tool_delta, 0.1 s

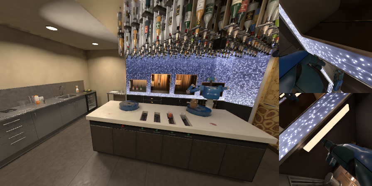R 2204 630 2917, -35 76 54, -42 -65 63, 0, tips 64 96 80, 23 81 105, 5 84 111. L 1897 457 2861, 98 -20 6, -16 -91 -39, 96, tips 15 12 123, 21 -106 124, 4 -106 125. Base. Camera 1786, 0 24 97, 100 -2 0

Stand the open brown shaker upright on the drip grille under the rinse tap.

R528480480500501500500t500500500i500501500m500500500 L500500500500500500500 B500500500
